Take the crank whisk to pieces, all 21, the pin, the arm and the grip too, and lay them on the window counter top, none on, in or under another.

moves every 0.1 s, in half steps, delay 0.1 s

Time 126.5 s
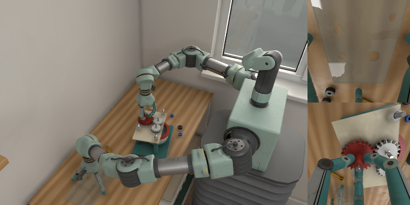C540 R489752525500600500557500418019t500483647i515509647m484509647e548688564 L429787454500600500400500492142t500595638i582453639m418452638e480710407

R502494500t500503498i497498498m503498498
R502478500t500507497i493496496m508496496
R502454500t500510497i491495495m510494495 L504492499t500495503i496502503m503502503
R504420501t500507497i493496496m508495496 L508470502t500487508i489506508m510506508
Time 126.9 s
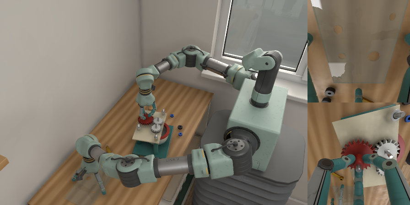C540 R489749525500600500557500418017t500484647i514508646m485509647e548687564 L429787454500600500400500492142t500594639i582453639m418453639e480710407

R510394502 L513442507500504500500m510506507
R530388514t500507497i492495496m509494496 L534412523500512500500t500490505i489506505m512507506
R555400529t500508496i491494495m510493494 L556394537500524500500t500493501i488506502m512507502
R586434548t500509496i490493495m511493494 L579392556500534500500t500494501i490505501m509505501
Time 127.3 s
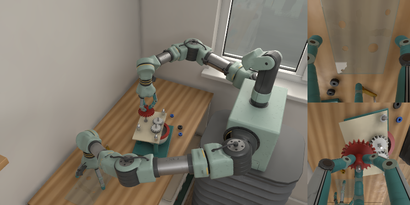C540 R492734526500600500557500418017t500484646i514508646m485509647e551676566 L433777456500600500400500497142t500580647i568461647m432461647e479703404

R608470560 L595400567500540500500t500496500i490506500m511506500
R621506569 L605410578500544500500t500495500i490506500m510506500
R623530569 L610420583498544500500t500491500i490506500m510506500
R619550566 L614426584498546498500t500490500i490506500m510506500
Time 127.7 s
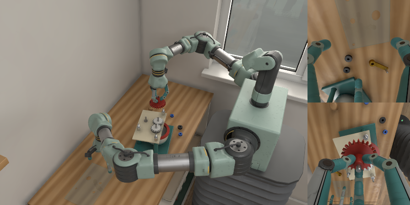C540 R509732536499600500557500418017t500484646i514508646m485509646e566676579 L448762468499600500402499520117t500572647i555468647m445468647e478694404

R616562563 L616434584500546498500t500491500i490506500m510506500
R610574560 L616438584500546498500t500492500i490506500m510506500
R607582558 L618444584500546500500t500492500i490506500m510506500
R600592552 L620448587500546500500t500491500i496502500m504503500
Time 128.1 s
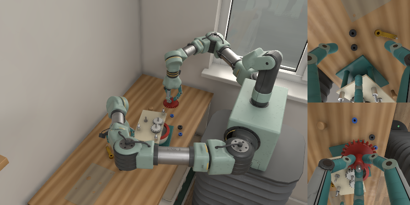C540 R527743546500600500557500418017t500484646i514508646m485509646e583683589 L466752481500600500410500544091t500561647i543475647m456475647e478688412

R594600549 L621452589500544500500t500491500i496502500m504502500
R583610543 L621458589500544498500t500490500i496502500m504502500
R572616537 L621464589500542498500t500490500e520484598
R558620528 L620474587500532498500t500500499i498501500m502501500e524494598
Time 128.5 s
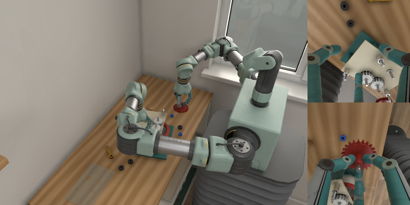C540 R540760554500600500557500418017t500484646i514508646m485509646e598693593 L485746495500600500423500564076t500549647i539478647m461477647e480683425

R541618518 L612484581500522500500t500498499i494504499m507504499e527502599
R527602509 L591500565t500496500i499500500m501500500
R514578503 L566512546t500495500i497502499m503502499
R506546499 L538514524i502499500m497499500
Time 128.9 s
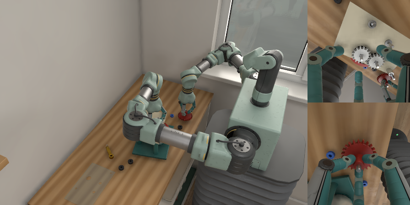C540 R546778557500600500557499418017t500484646i514508646m485509646e603701594 L500745507500600499430500571069t500545646i536479646m464479646e484684439

Lt500499500i502499500
R501506496 L508502500
hold
hold
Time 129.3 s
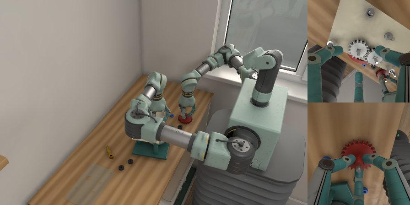C540 R546781556500600500557500418017t500484646i514508646m485509646e602702593 L502746508500600499430500571071t500544646i537478646m462479646e485685440

hold
R502496498
hold
R501496496 L499498496
hold
R499494496 L497498493
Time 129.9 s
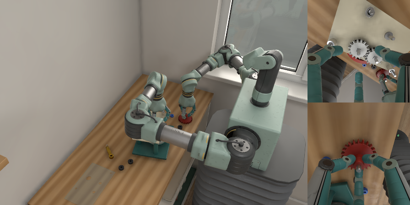C540 R546781557500600500557500418017t500484646i514508646m485509646e603702593 L502746509500600500430500571071t500544646i538478646m462479646e485685440

L499498496
hold
R501496496
Ri489494494m510492494
hold
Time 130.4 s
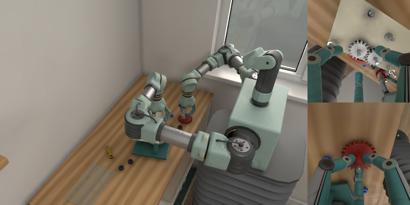C540 R545780556500600500557500418017t500484646i514508646m485509646e602702593 L502746508500600500430500571071t500544646i538478646m462479646e485685440

Rt500505498i494496497m506496497 L503506496
Rt500501500i500499500m501500500 L503524496
Rt500499500i502501500m499501500 L503542496
Rt500497500i502501500m498501500 L503554496
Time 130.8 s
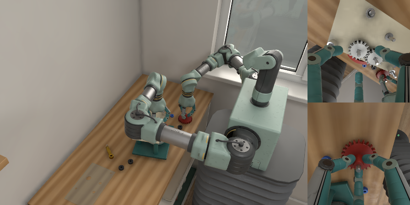C540 R545780556500600500557500418019t500483647i515509647m484509647e602702593 L502749508500600500430500571071t500544646i538478646m462479646e485687440

Rt500496499i503502499m497502499 L503552496
Rt500493500i506503500m494503500 L501540496
Rt500493500i506503500 L501526496t500495500i496502500m504502500
L501514496
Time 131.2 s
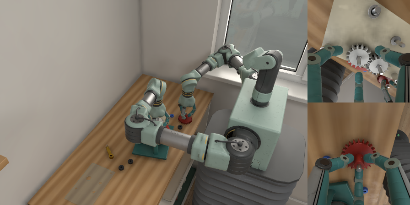C540 R545780556500600500557500418029t500477647i519511646m480511646e602702593 L502756508500600499430500571071t500544646i537478646m462479646e485692440

Lt500495500i496502500
Ri501501500 Lt500495500i496502500m504502500
Lt500495500i496502500m504502500
Lt500495500i496503500m504502500
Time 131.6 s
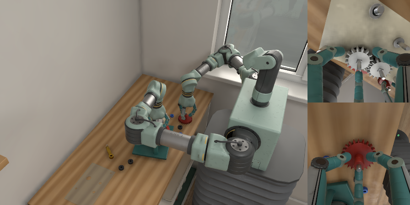C540 R545780556500600500557500418035t500474647i522513646m478513647e602702593 L502758508500600499430500571060t500537647i533481646m466481646e485693440

Lt500495500i496503500m504502500
Lt500501500i496503500m501500500
Lt500499500i499500500
L503490496t500495499i496503499m505503499
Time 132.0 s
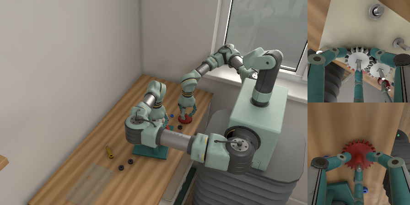C540 R545780556500600500557500418036t500474647i522513646m478513647e602702593 L502758508500600500430500571054t500535647i530483647m469482646e485693440

L502470498t500491498i492504498m509505498
L500442498
L500410498t500492498i492505498m508506498
R502488498 L489392494502496500500t500492498
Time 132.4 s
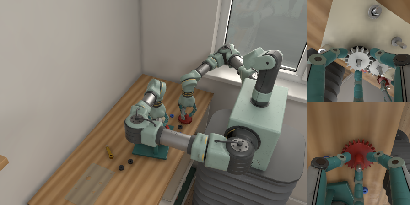C540 R545780556500600500557500418036t500474647i522513646m478513647e602702593 L502753508500600500430500571051t500534647i528483647m471481646e485688440

R503466496 L463386489502488498500i494505498m506507498
R497434493500502500500t500493500i506504500m493504500 L432404485500480498500
R489404486500506500500t500484500i514508500m486508500 L398440478500474498500
R472388474500510500500t500483500i515509500m485509500 L378482476500470500500
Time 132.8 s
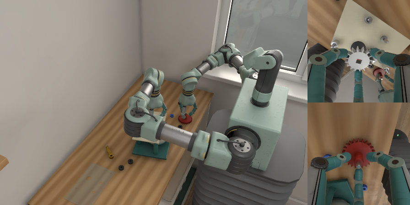C540 R545775556500600500557500418042t500470647i525515646m475514647e602699594 L496737507500600500425500566051t500534647i527483646m470482646e484678437

R454386456500516500500 L369522472500468500500
R436394441500522500500i505503500 L375554473500466502500
R424406428500524500500t500499500 L385580475500466502500
R416418420500526500500 L398600478500466502500i495505498m506508498
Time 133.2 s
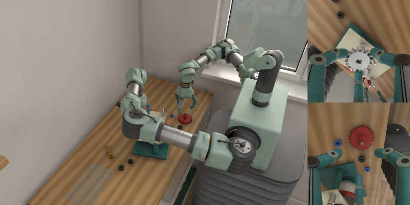C540 R538758550499600500549500413072t500456647i538522646m462522647e592692592 L476740504501600500415501552051t500534647i527484646m470482646e483681433

R411428415500526500500 L416614481500466502500
R407438412500526498500 L432626483500466502500
R404446410500526500500 L450634486502468502500
R404458408500524500500 L463638489502474502500
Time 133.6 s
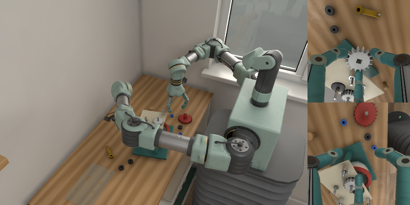C540 R523747537500600500536500407072t500456647i538522647m462522647e573688584 L462758502501600500407501535051t500534647i527484646m470483646e483694435

R406472410500520500500 L477636491
R418490421500514500500 L489624494
R438510441 L497600495
R463518462 L503568496
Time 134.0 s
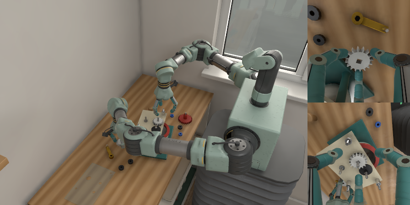C540 R509743524501600500526500404072t500456647i538522647m462522647e557687573 L458780501500600500404500527051t500534647i527484646m470483646e485707437

R483516480 L503536496
L504514499i496505499
hold
hold
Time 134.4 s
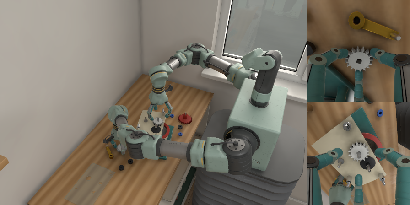C540 R505746521500600500526500403072t500456647i538522647m462522647e555688571 L458786501500600500404500527051t500534647i527484646m470483646e486710438

hold
hold
hold
R500516498 Lt500495499i498503499m504504499
R500534498 Lt500499500i500501500m500501500
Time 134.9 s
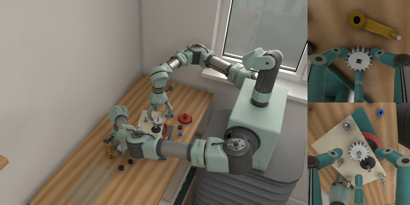C540 R505746521500600500526500403072t500456647i538522647m462522647e555689571 L458786501500600500404500527051t500534647i528484646m470483646e486710438

R502552498 Lt500501500i501499500m499499500
R502558498 Lt500503500i502499500m497499500
R502548498 Lt500504500i504498500m496498500
R502534498t500504500i496498500m504498500 Lt500507500i508495500m493497500
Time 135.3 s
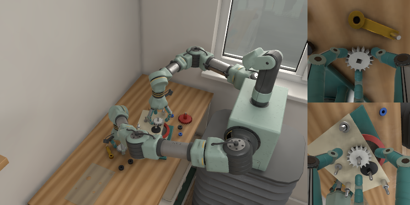C540 R505755521500600500526500403072t500456647i538522647m462522647e555694571 L458786501500600500404500527055t500537647i529483646m468481646e486710438

R502518498t500505500m505497500 Lt500507499i510495500m493496500
Rt500505500i496497500 Lt500506499i509495500m493496500
R502502498t500505500i496497500m505497500 Lt500501499i507496500m495497500
Rt500505500i496497500m505497500 Lt500499500
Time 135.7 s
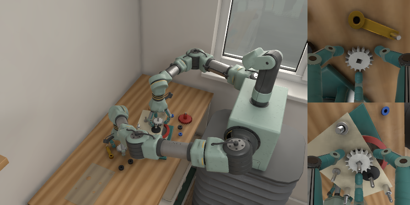C540 R505757521500600500526500403062t500462647i534519647m466520647e555696571 L458786501500600500404500527072t500544646i538478646m461478646e486710438

Rt500506500i496498500m505497500 Li503498501
Rt500506500i495498500m505497500
Rt500501500i499500500m505497500 Lm499499501
Rt500503499i496497499m504497499 Li501499501m502501501
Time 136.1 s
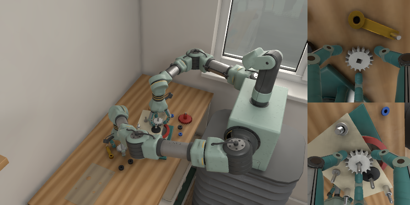C540 R505758521500600500526500403054t500465647i531518647m470517647e555696571 L458786501500600500404500527073t500543646i539478646m460477647e486710438

R500494498t500507498i492494497m508495497 L503496496t500496500i498501500m503502500
R500478498i491494497m508495497 L502474498500498500500t500488500i490505500m510506500e501498504
R500456498m508496497 L502448498500496500500i489506500m511506500e496482499
R500424498t500507498 L505408505500484500500t500489500i490506500m511506500e492456500
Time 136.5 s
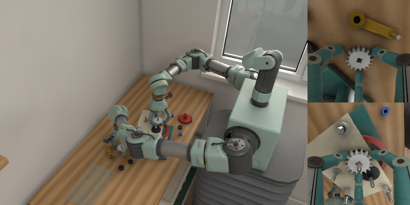C540 R505755521500600500526500403052t500466647i530517646m472516647e555695571 L458784501500600500403500526056t500533646i532481647m467481647e486709437

R502400500 L508380510500472500500t500489500i489506500m511506500
R504388511m507496498 L511360514500462500500t500489500i489506500m511506500
R507394528 L515356517500458500500t500496500i489506500m511506500
R510428561 L517358520500460500500t500496500i495503500m505503500
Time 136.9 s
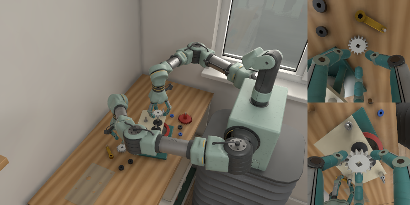C540 R505740523500600500526500403052t500466647i530517646m472517646e556684572 L459765503500600500400500509030t500521646i520488647m479488647e484698437

R511468590 L515366519500464500500t500499500
R513516609500502500500 L513388517500474500500t500495499i496502498m504503498
R514552615 L512414513t500498500i498501500m502501500
R515582609 L509448508t500498499i496502498m504502498
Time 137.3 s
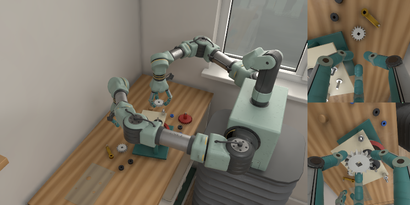C540 R507739538500600500525500403052t500466647i530517646m472517646e564683579 L461746506500600500400500493021t500518646i516491646m484491646e484687439

R513596600 Lt500500501i500500501m500500501
R511608590502500500500 Lt500498500i497502499m503502499
R511616580t500507498i493494498 Lt500495498i494504497m507504497
R509624567 Lt500501500i501500500m499500500
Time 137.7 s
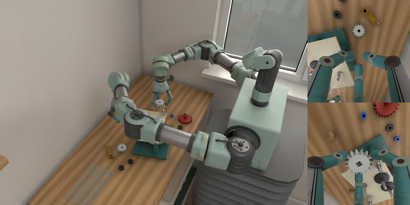C540 R508755553500600500525500403052t500466647i530517646m472517646e572692584 L461743507500600500400500492015t500516646i513492645m487492645e485685440

R509628557
R508628542
R506624530 Li502499501
R505604515
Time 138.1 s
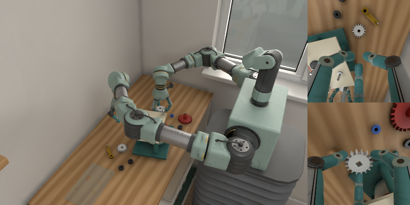C540 R509778562500600500525500403052t500466647i530517646m472517646e575703584 L461743507500600500400500492020t500519646i516491646m484491646e485685440

R503578505t500505498i494495498m505497498
R502546500t500502500i498498500m502499500
Rt500499500i501500500m499500500
Rt500498500i502501500m498501500
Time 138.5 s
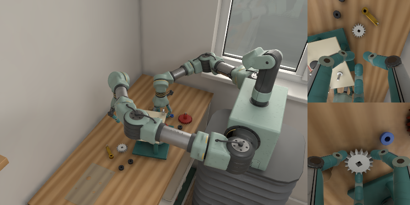C540 R509786562500600500525500403053t500465647i531517647m471517647e575709583 L461743507500600500400500492021t500519646i516491646m484491646e485685439

Rt500497500i503502500m497502500 L503496496
Rt500496500i504503500m496502500
Rt500493500i507505500m492504500
Rt500493499i508505500m492504500
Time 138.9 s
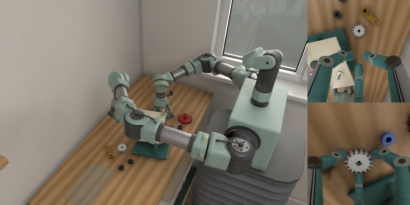C540 R509786563500600500525500403061t500461647i534519646m468519646e575709583 L461743507500600500400500492021t500519646i516491646m484491646e485685440

Rt500494499i507505500m492504500
Rt500499500i506504501
Rt500501501
Rt500502501i503502501m498502501
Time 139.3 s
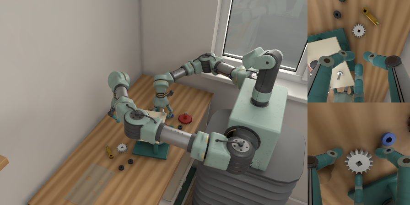C540 R509786563500600500525500403073t500457647i539523646m461522646e575709583 L461743507500600500400500492021t500519646i516491646m484491646e485685440

Rm501500501
Rt500501500i502501501m502499501
Rm503499500
Ri501501501m503498500
Ri500500501m503498500
R503496496m503499500 L504498499500498500500
R503476496 L522500511500486500500
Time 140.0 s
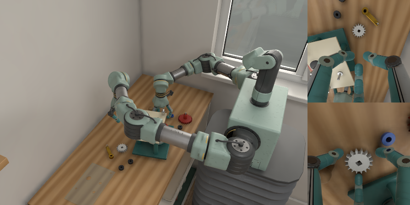C540 R509786563500600500525500403070t500458647i539522647m464521647e575709583 L461743507500600500400500492021t500519646i516491646m484491646e485685440

R501448496500498500500i500501500m501500500 L548502526500470500500
R499408496500488500500i498499500m499500500 L579504546500444500500
R498378491500472500500i497498499 L602504561500422500500
R490362480500450500500 L617506568500408500500
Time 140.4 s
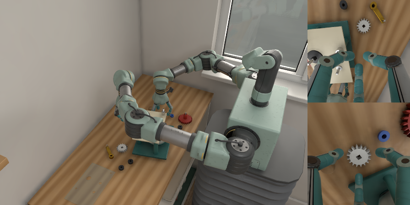C540 R509776562500600500530500405069t500458647i538522647m464521647e575703584 L470744513500600500405500468021t500519646i516491646m484491646e486686444

R484358466500432500500 L615508567500408500500
R472366454500424500500 L597510556500432500500
R466380444500426500500t500496500i503502500m496502500 L574508541500460498500
R468404445500444500500t500488500i510506500m489506500 L544506523502482498500
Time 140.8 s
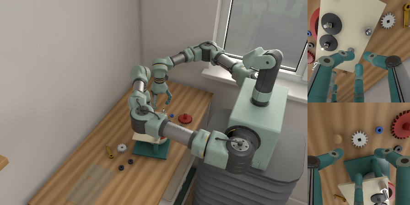C540 R505755557499600500563500422069t500457647i537521647m463521647e571689583 L487746523500600499425499434021t500519646i516491646m484491646e491690452

R473430452t500480500i517510500m482510500
R484458468t500475500i522513500m478513500
Rt500473499i524514499m477514499
Rt500476497i524514496m477514496 L502498498500500500500
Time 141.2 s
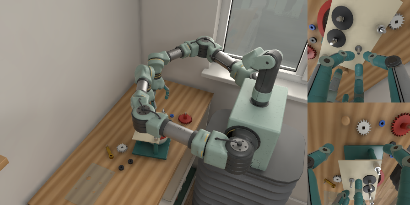C540 R502746551500600500573500432124t500429647i560535647m440534647e567684580 L489746524500600500427500431021t500519646i516491646m484491646e491691454

Rt500476492i523513491m477513491
Rt500483492
Rt500489494
Rm497502497
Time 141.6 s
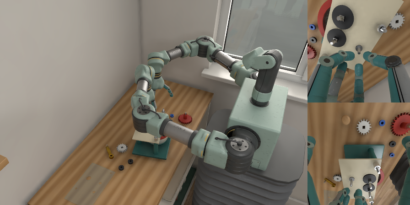C540 R502746551500600500573500432142t500405639i582547639m418547639e566683580 L489746525500600500427500431021t500519646i516491646m484491646e492691454

hold
R501498496t500501500 L503496494
R501498496
hold
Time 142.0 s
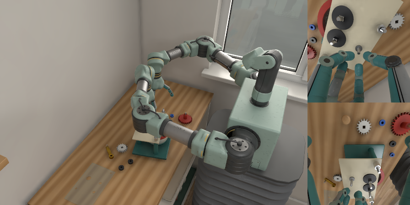C540 R502746551500600500573500432142t500404638i583548638m418547638e566683580 L489746524500600500427500431021t500519646i516491646m484491646e491691454

hold
hold
R501524496 L501514496
R501550494 L498530498
R501574494502498498500 L498546498
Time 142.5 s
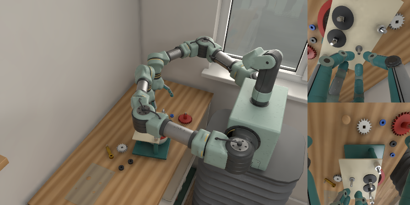C540 R501751551500600500573500432142t500404638i583548638m418548638e566685580 L489749524500600500427500431021t500519646i516491646m484491646e491692454

R501582496 L500550498
R503568496 L503542496
R502546498 L503532496
R503524496
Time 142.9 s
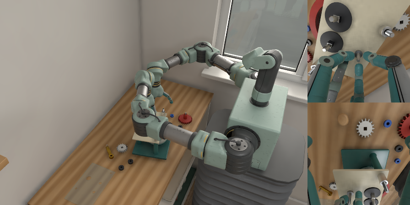C540 R501761551501600501574500433142t500404638i583548638m418548638e565692579 L489755525500600500427500431021t500519646i516491646m484491646e492696454

hold
hold
L501500496t500496500i497501500m503501500
Rm501500501 Li496502500
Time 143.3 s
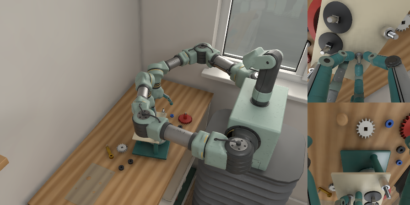C540 R501762551500600500574500433142t500404638i583548638m417548637e565693580 L489756525500600500427500431020t500518646i516491646m484491646e492697454

Lt500495500m504502500
Rm501499502 Lt500496500i496502500m504502500
Lt500496500i496502500
Lt500496500i496502500m504502500
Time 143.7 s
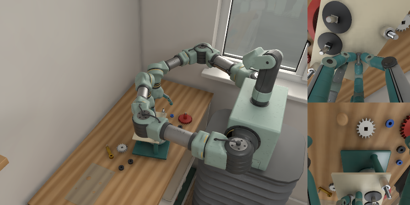C540 R501762551500600499574500433142t500404638i583548638m417548638e566693580 L489757525500600500427500431008t500512646i510494646m489494646e492697454

Lt500496500i496502500m504502500
Rm502499501 Lt500495500i496502500m504502500
Lt500498499i498502499m502502499
Rm502499501 Lt500494496i492505494m508505494
R503502496 Lt500489493i486509490m514509490
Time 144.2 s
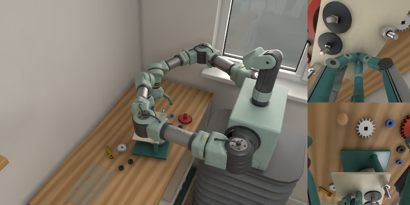C540 R501762551500600499574500433142t500404638i583548638m417548638e566693580 L489756524500600500427500431005t500510647i509495647m490494647e492697454

Lt500488493i484509489m516509489
Lm515509490
Rm502498502
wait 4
L500494498
Rm502498501
hold
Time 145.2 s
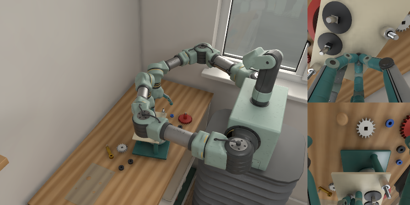C540 R501762551500600499574500433142t500404638i583548638m417548638e566693580 L489757525500600500427500431002t500509646i508495646m491495646e492697454

hold
L500488498
Rm502498502 L502482498
L502474498
